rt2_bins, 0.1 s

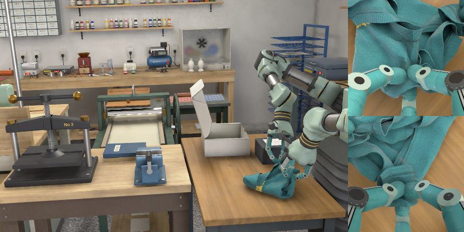R 389 -31 69, 20 40 -89, 34 -89 -32, 1, tips 0 -9 144, 5 2 143, -11 1 144. L 390 90 68, 19 -40 -89, -30 -89 34, 3, tips 0 11 145, 5 -5 143, -11 -1 143. Base. Camera 859 1251 622, -7 -96 -27, -100 8 -3

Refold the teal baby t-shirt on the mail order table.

0 127 128 125 127 129 128 219 128 128 128 128 128 128 128 128 128 128 128 126 128 128 128 229 128 128 128 128 128 128 128 128 128 128 128 128
